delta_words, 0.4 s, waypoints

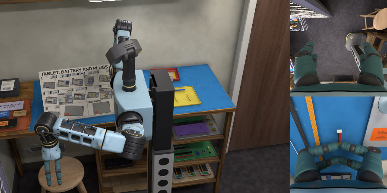R -173 1371 1996, -1 100 0, 18 0 -98, 2, tips 19 -8 108, 19 10 111, -19 5 107, -19 -6 107. L -336 1037 959, 0 100 0, -16 0 99, 112, tips 19 66 131, 19 -66 131, -19 -66 131, -19 66 131. Base. Camera 2227, 0 59 81, 100 -1 0

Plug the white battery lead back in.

R left 20 up 11 near 2 close 2t500504498i500490491m500496497r500505496 L right 0 B500500500
